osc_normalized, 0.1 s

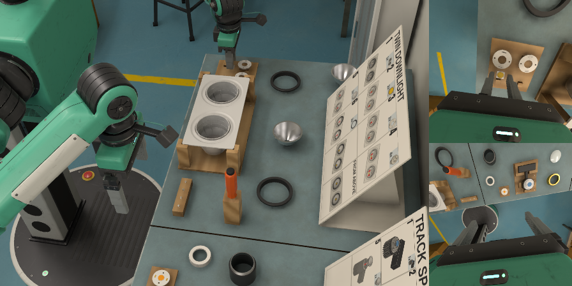R 432 -407 1119, 0 0 -100, 0 -100 0, 110. L 478 282 828, 0 0 -100, -1 -100 0, 28. Base. Camera 738 -957 1868, -18 65 -74, 98 19 -6

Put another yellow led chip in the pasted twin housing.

[0.000, 0.000, 0.000, 0.000, 0.000, 0.000, -1.00, -0.002, 0.000, -0.012, 0.000, 0.000, 0.000, 0.48, 0.000, 0.000, 0.000]
